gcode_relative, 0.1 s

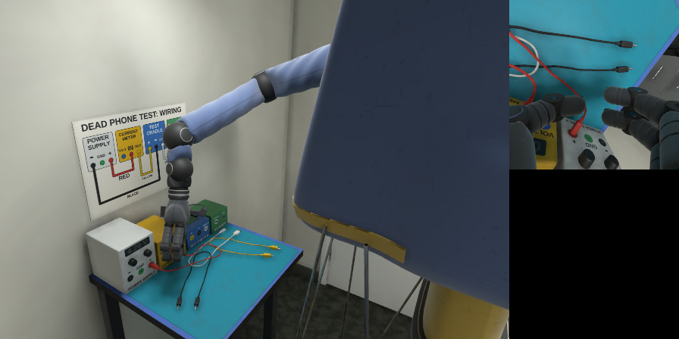R 556 111 85, -15 29 -95, -54 77 32, 20, tips 0 -22 159, 15 20 160, -15 20 160. Camera -67 614 660, 53 -77 -35, -82 -57 1

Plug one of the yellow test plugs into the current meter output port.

G91 G1 X-2.8 Y-4.5 Z2.1 A-0.4 B-0.3 C3.7 S20.3
